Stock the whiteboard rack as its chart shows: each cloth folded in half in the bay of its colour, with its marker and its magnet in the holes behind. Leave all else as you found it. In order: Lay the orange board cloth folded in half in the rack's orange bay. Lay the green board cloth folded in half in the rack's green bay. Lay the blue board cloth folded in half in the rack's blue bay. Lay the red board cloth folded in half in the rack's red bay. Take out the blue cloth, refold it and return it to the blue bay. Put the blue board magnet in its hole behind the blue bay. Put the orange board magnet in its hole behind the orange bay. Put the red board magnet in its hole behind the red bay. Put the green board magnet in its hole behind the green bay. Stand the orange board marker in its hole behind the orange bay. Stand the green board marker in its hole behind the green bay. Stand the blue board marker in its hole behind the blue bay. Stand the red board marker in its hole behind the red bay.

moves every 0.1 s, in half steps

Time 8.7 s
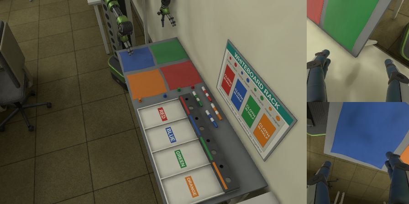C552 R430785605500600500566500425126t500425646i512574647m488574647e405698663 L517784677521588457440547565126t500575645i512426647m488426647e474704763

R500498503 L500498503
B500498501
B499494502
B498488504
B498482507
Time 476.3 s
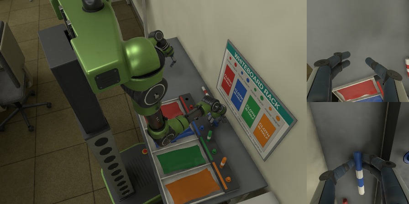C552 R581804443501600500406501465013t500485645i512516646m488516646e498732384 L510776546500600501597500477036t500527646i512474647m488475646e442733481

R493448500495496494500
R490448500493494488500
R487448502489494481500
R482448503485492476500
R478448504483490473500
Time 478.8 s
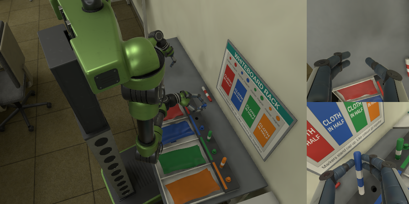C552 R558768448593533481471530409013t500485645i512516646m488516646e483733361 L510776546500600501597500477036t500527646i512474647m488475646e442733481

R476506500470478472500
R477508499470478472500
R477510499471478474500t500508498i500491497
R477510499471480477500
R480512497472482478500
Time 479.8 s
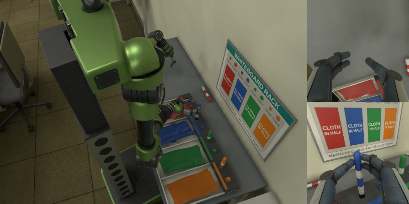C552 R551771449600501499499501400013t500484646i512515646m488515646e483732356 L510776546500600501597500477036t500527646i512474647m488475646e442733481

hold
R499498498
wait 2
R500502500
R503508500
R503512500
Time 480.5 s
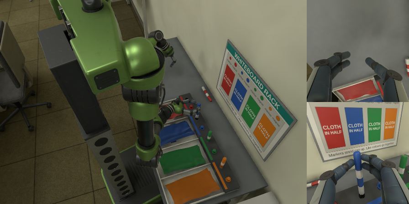C552 R551772449600500499499501400013t500484646i512515646m488515646e483732356 L510776546500600501597500477036t500527646i512474647m488475646e442733481

R500516500
R499514498
R499512498
hold
hold
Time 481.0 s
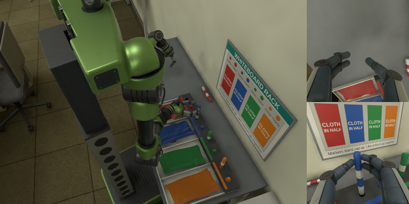C552 R552774449600500499499501400013t500484646i512515646m488515646e483732357 L510776546500600501597500477036t500527646i512474647m488475646e442733481

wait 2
R497502500
R497504500
R497508500
R500510500
R500514500
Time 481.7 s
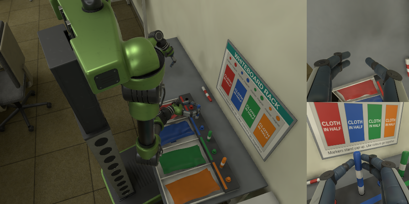C552 R551775449600500499499501400013t500484646i512515646m488515646e484732358 L510776546500600501597500477036t500527646i512474647m488475646e442733481

R500514500
hold
hold
hold
hold
R498506497
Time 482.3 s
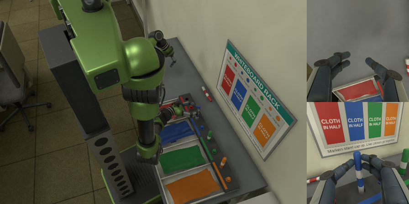C552 R552777449600500499499501400013t500484646i512515646m488515646e484732359 L510776546500600501597500477036t500527646i512474647m488475646e442733481

R498512497
R498518497
R500522497
R500524497
R502522499
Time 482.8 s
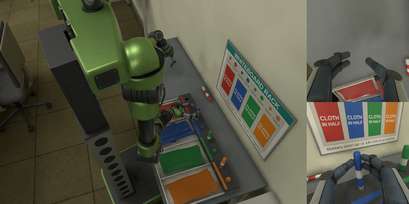C552 R552781449600500499499501400013t500484646i512515646m488515646e484733361 L510776546500600501597500477036t500527646i512474647m488475646e442733481

R500516500
R499512498
hold
hold
hold
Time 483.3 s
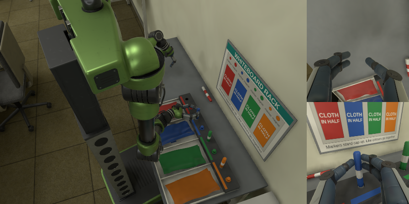C552 R552783449600500499499501400013t500484646i512515646m488515646e484733363 L510776546500600501597500477036t500527646i512474647m488475646e442733481

Rt500507497i500494498m500495498
Rt500502499i500498499m500498499
Rt500499500i500501500m500501500
Rt500498500i500502500m500502500
Rt500497500i500503500m500503500
Rt500496500i500504500m500504500
Rt500494500i500505500m500505500
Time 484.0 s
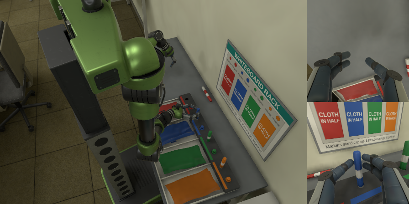C552 R552784449600500499499501400020t500481646i512518646m488519646e484733363 L510776546500600501597500477036t500527646i512474647m488475646e442733481

hold
hold
Ri500502501m500501501
hold
hold
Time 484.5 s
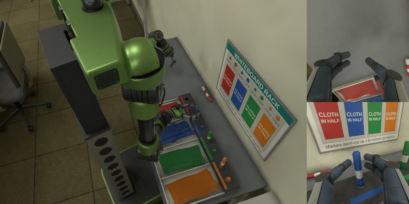C552 R552784449600500499499501400029t500476646i512523647m488523647e484733363 L510776546500600501597500477036t500527646i512474647m488475646e442733481

hold
hold
hold
hold
hold
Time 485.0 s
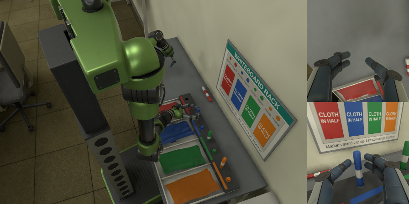C552 R552784449600500499499501400029t500476646i512523647m488523647e484733363 L510776546500600501597500477036t500527646i512474647m488475646e442733481

hold
R494498499
R487498499
R473494497501500502500
R462490498502502503500
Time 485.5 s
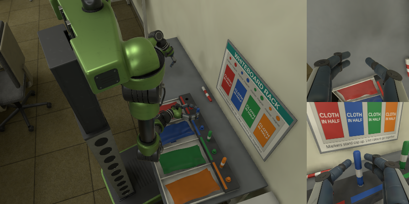C552 R550783449600500499499501400029t500476646i512523647m488522647e485733363 L510776546500600501597500477036t500527646i512474647m488475646e442733481

R458486501508504507500
R463484507514508512500
R473484517519510516500
R482484530524514520500
R488484541525514521500
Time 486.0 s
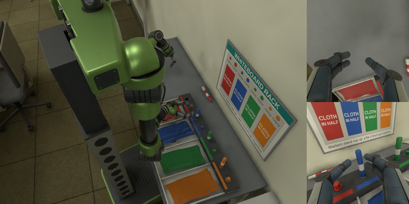C552 R543781451599510494493511401029t500476646i512523647m488522647e486733363 L510776546500600501597500477036t500527646i512474647m488475646e442733481

R493486547529516523500
R493488552529516523500
R494488554530518525500
R496490552530518525500
R496492550532518526500
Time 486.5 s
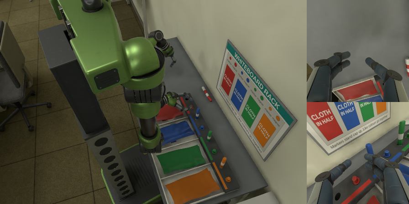C552 R542779462595528486478528407029t500476646i512523647m488522647e486734374 L510776546500600501597500477036t500527646i512474647m488475646e442733481

R500494544530516525500
R505494541529516523500
R514496539526516523500
R521498539526516523500
R528500539525514524500
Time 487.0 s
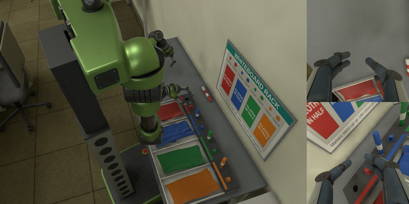C552 R544779471586547483461541418029t500476646i512523647m488522647e486733384 L510776546500600501597500477036t500527646i512474647m488475646e442733481

R534502540525514524500
R539506541525514524500
R544508540525514524500
R548510539525514524500
R549510536525514524500
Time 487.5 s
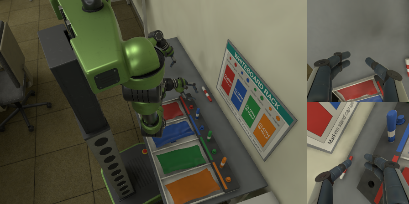C552 R552781480575564485446547430029t500476646i512523647m488522647e489732393 L510776546500600501597500477036t500527646i512474647m488475646e442733481

R549512534525514524500
R548512532525514524500
R547514527525514524500
R544516523525514524500
R543518518528516524500
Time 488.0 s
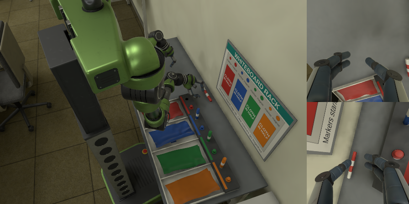C552 R561784487561579490431547445029t500476646i512523647m488522647e493729401 L510776546500600501597500477036t500527646i512474647m488475646e442733481

R541522515529516526500
R541526515530518528500
R541530512530516528500
R539532513527516527500
R534534510525512524500
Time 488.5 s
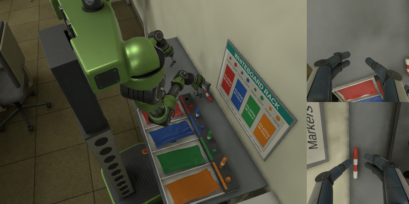C552 R569790491546589500418542462029t500476646i512523647m488522647e499727406 L510776546500600501597500477036t500527646i512474647m488475646e442733481

R529534509520508520500
R524534505516504515500
R517532503511502512500
R511528502
R507520500504500505500
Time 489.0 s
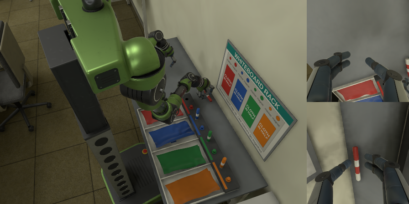C552 R574797493534594509411535471029t500476646i512523647m488522647e503726408 L510776546500600501597500477036t500527646i512474647m488475646e442733481

R504514499
hold
hold
hold
R506504498t500504500i500496500m500497500
R512508499t500504499i500496499m500497499
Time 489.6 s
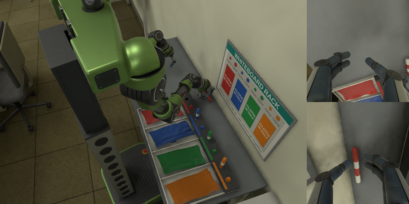C552 R575800493532594510410534471029t500476646i512523647m488522647e504725409 L510776546500600501597500477036t500527646i512474647m488475646e442733481

R520516500t500503500m500497500
R521520502t500504499i500496499m500496499
R520526500t500500501i500499500m500499500
R515526504
R510522500t500499500
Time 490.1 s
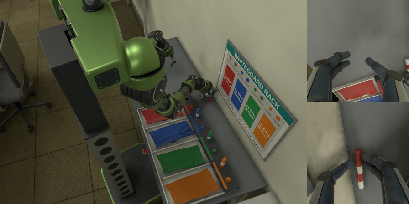C552 R579804494532594510410534471021t500480645i512518646m488518646e507722414 L510776546500600501597500477036t500527646i512474647m488475646e442733481

R506516501502498499500i500501500
hold
hold
R500500497501500502500
hold
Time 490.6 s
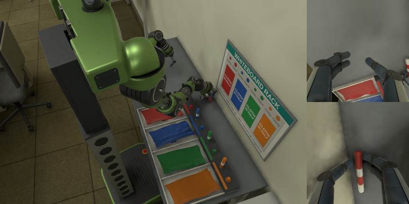C552 R580807494533594510411534470021t500480645i512519646m488519646e509721415 L510776546500600501597500477036t500527646i512474647m488475646e442733481

Rt500499500
hold
Rt500504500i500496500m500496500
R502502499
R502504499t500504500i500496500m500496500
Rt500504500i500496500m500496500
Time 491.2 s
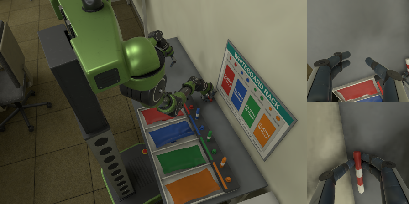C552 R580807494532594510411534471014t500483645i512515646m488515646e509721415 L510776546500600501597500477036t500527646i512474647m488475646e442733481

Rt500499500i500499500m500501500
Rt500503499i500499500m500498500
Rt500508497i500496498m500495498
Rt500511496i500494498m500493498
Ri500493498
